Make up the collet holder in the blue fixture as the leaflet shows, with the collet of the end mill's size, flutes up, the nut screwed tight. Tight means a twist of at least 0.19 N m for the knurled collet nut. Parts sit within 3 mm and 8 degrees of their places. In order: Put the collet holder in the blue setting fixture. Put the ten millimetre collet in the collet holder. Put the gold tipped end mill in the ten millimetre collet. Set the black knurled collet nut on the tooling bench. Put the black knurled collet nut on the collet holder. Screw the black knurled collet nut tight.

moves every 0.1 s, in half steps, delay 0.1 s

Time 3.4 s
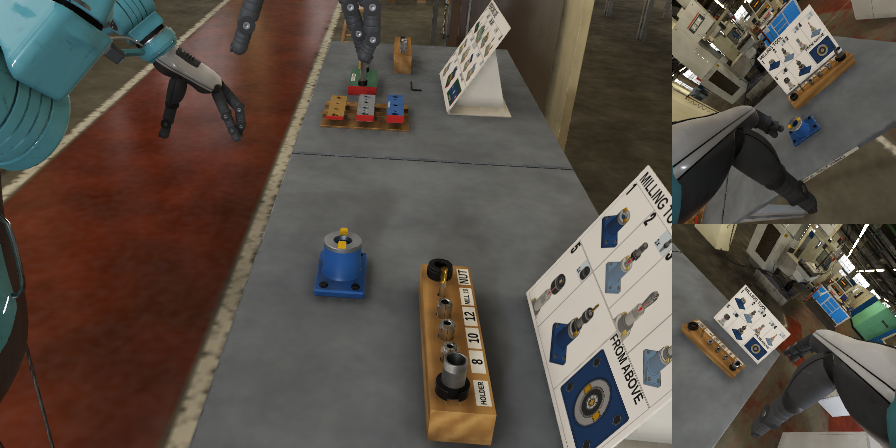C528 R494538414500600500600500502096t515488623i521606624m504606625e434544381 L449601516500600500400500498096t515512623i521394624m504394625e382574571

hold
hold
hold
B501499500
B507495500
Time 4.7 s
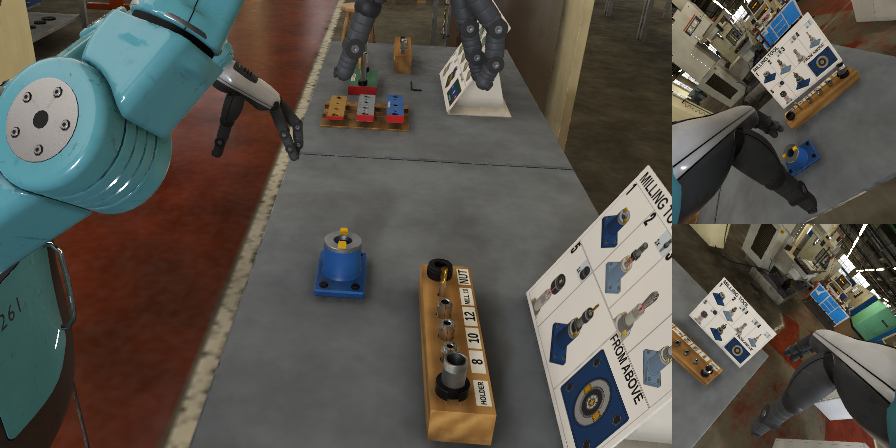C528 R521538394500600500600500502096t515488623i521606624m504606625e460544362 L475601496500600501400500498096t515512623i521394624m504394625e409574552

B511491500
hold
hold
hold
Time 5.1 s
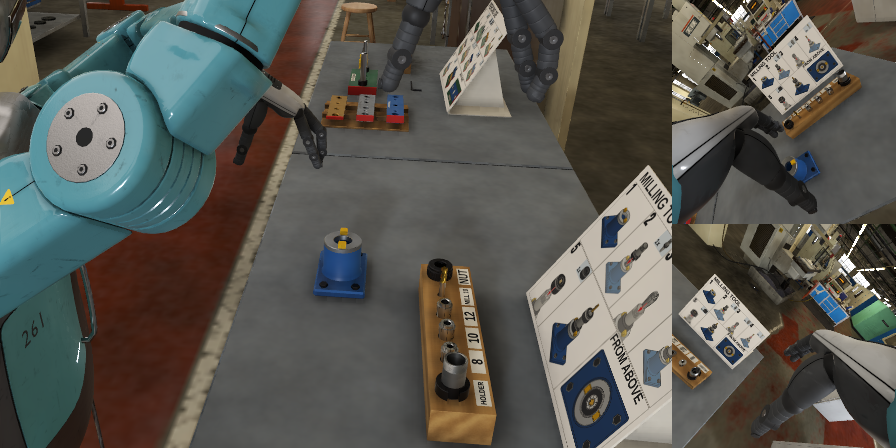C528 R527538389500600500600500502096t515488623i521606624m504606625e467544357 L482601491500600500400500498096t515512623i521394624m504394625e415574547

hold
hold
hold
hold
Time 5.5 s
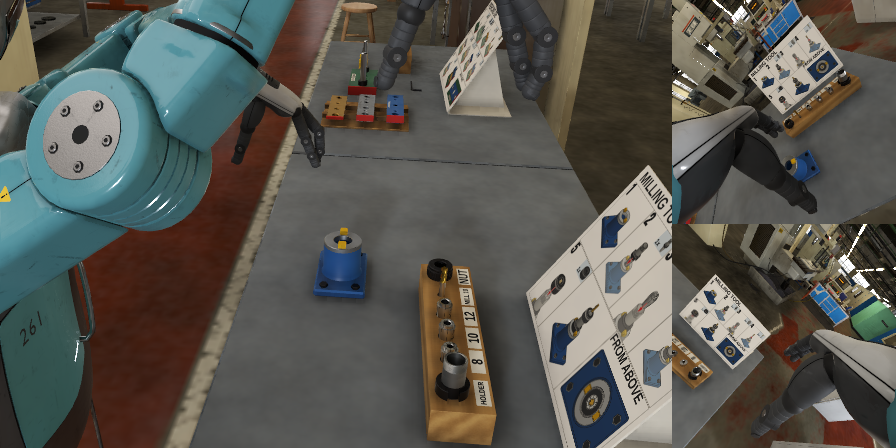C528 R527538389500600500600500502096t515488623i521606624m504606625e467544357 L482601491500600500400500498096t515512623i521394624m504394625e415574547

hold
L506502495t500499500i500501500m500501500
L513506489t500496501i500502501
L522510479t500499500m500502500
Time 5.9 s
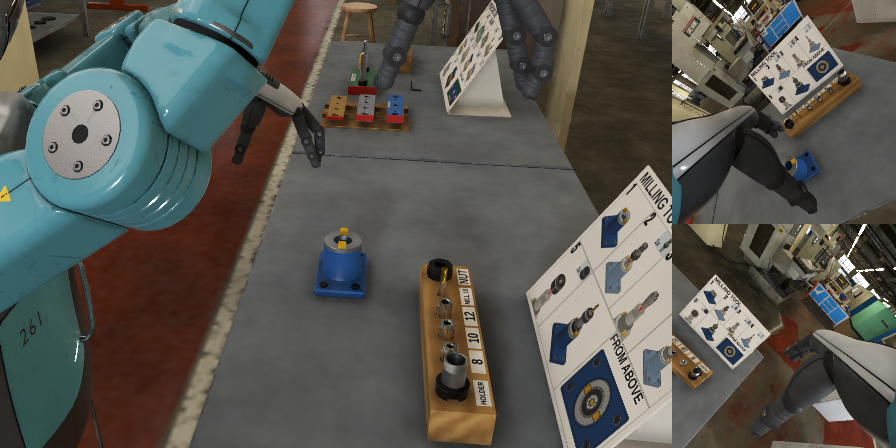C528 R527538389500600500600500502096t515488623i521606624m504606625e467544357 L482601491500600500400500498096t515512623i521395624m504394625e416574547

L531512470t500498501i500502501m500501500
L540514462m500501500
L547518455t500498501i500503501m500503500
L553522450t500495501m500501500
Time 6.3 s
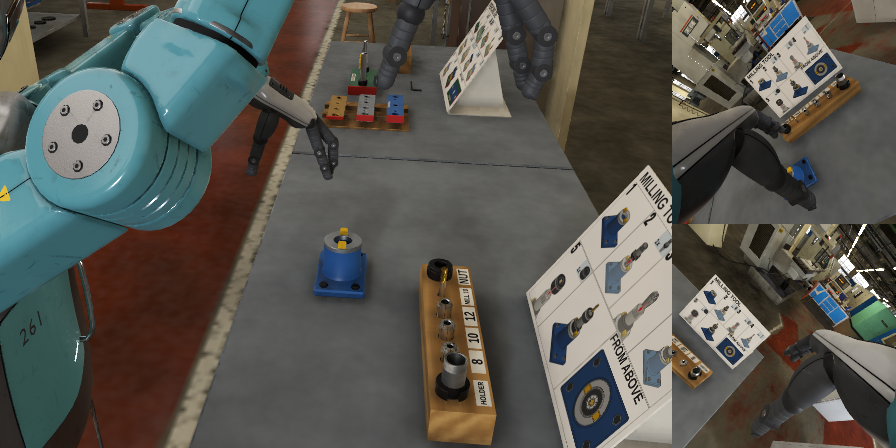C528 R527538389500600500600500502096t515488623i521606624m504606625e467544357 L489604484499600501400499498096t515509624i521397625m504396625e427569543

L557524445t500490502i500504501m500502500
L559528441t500498500i500501500m500503500
L560530440t500496501i500501500e571484452
L560528440t500504499i500499499e567484447
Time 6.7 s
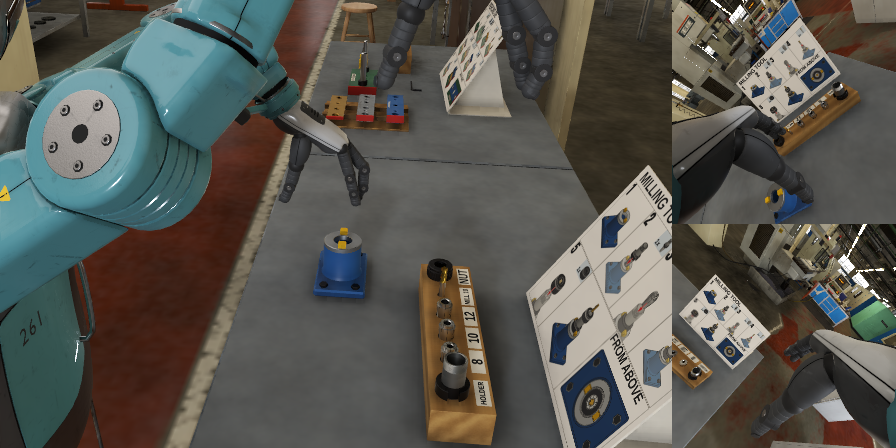C528 R527538389500600500600500502096t515488623i521606624m504606625e467544357 L501610472499600501400499498088t516503625i521401626m504399625e443566534

L563524439t499500500i500501500m500502500
L561524443t500490502i500508502m500505501
L560522447t500500499i500503500m500504500
L555522451t500502499
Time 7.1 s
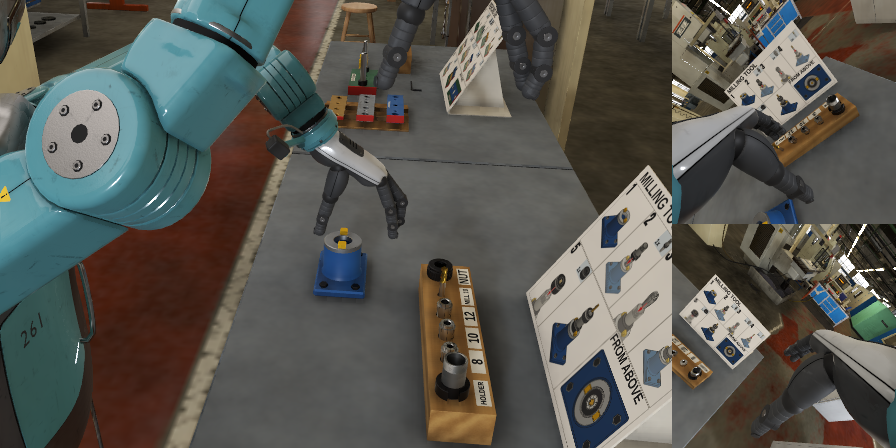C528 R527538389500600500600500502096t515488623i521606624m504606625e466544357 L513614461499600501400499498084t515501626i521403626m504402625e453565525

L550520454m500502500
L545516461t500502499i500497499m500501500
L538512468t500493501i500503501m500503500
L525510479t500500499i500501500m500502500
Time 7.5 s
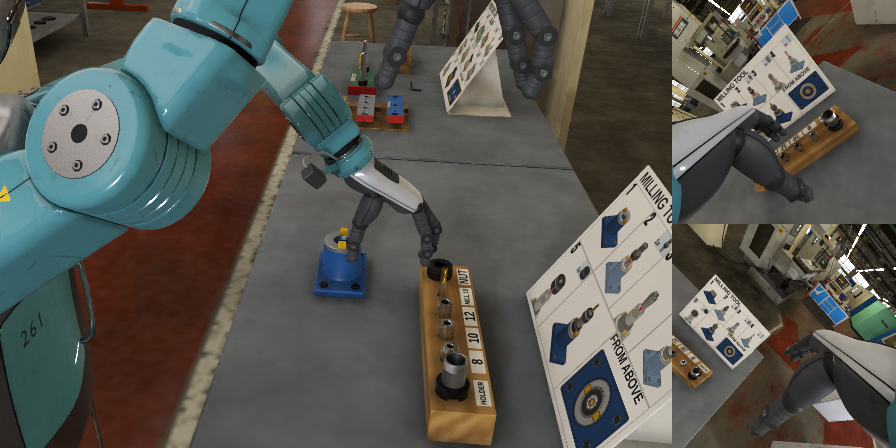C528 R527538389500600500600500502096t515488623i521606624m504606625e466544357 L524619451499600501400499498083t515503625i521404626m504405625e462567514

L515506486t500499500m500501500
L507504493t500490501i500507501m500504500
Lt500500499i500499500m499500500
L500500500t500498500i500501500m500501500
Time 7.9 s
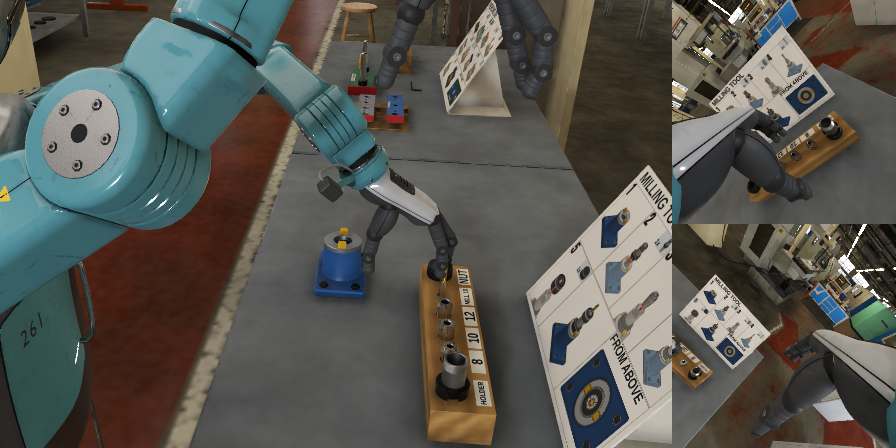C528 R527538389500600500600500502096t515488623i521606624m504606625e466544357 L528620447499600501400499498076t515498625i521407626m504407625e465568510

Lt500491500i500505500m500503500
Lt500501500i500501499m500501500
L505502496t500502499i500497499
L513508489t500499500i500499500m500502500
